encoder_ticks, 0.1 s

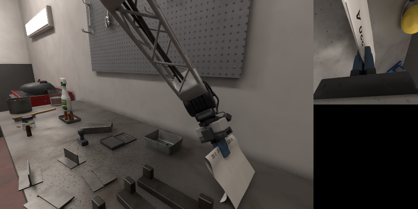R joints 5 6 23 103 -42 54 24, 752 -171 991, -2 -54 -84, -3 -84 55, 2. Camera 266 -311 1266, 72 65 -24, 67 -74 0
2109,2118,2309,3219,1569,2667,2320,2

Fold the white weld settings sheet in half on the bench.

2083,2129,2335,3218,1463,2700,2422,0
